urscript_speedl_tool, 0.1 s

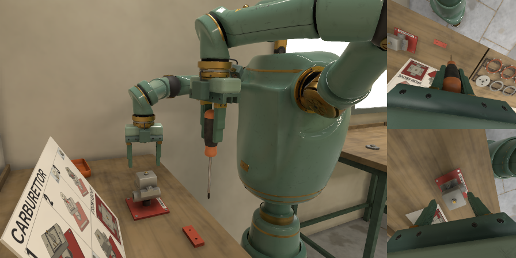R -146 299 780, 0 100 0, 97 0 24, 74. L 43 143 546, 0 100 0, 58 0 -82, 29. Base. Camera 444, 1 23 97, 100 -3 0

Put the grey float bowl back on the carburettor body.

speedl(in_tool([0.109, -0.040, -0.029, 0.02, 0.01, 1.33]), a=5) # right
rq_move(84) # right
speedl(in_tool([-0.004, -0.033, -0.002, 0.00, 0.00, 0.00]), a=5) # left
rq_move(255) # left
set_base([0.000, 0.000, 0.00])
